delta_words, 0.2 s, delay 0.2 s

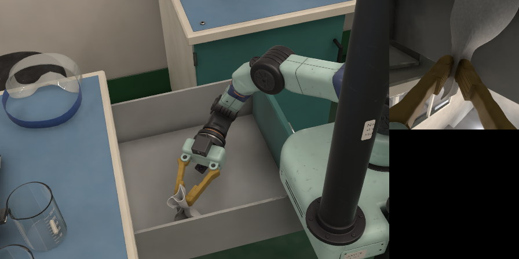R -79 795 603, -41 21 -89, 91 0 -41, 4. Camera 889, -5 71 70, 100 7 0

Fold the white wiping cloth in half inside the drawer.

R right 8 down 4 away 15 tipaway 2 tipright 1 open 2
